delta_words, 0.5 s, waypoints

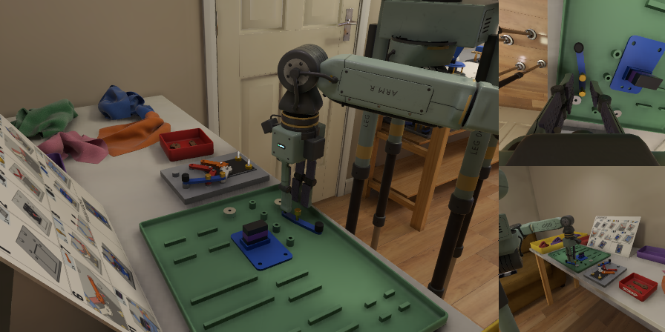R 88 383 621, 0 100 0, -76 0 -66, 28. Camera 436, 0 45 89, 100 -1 0

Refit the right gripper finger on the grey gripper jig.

R left 3 down 28 away 2 tipaway 0 close 1
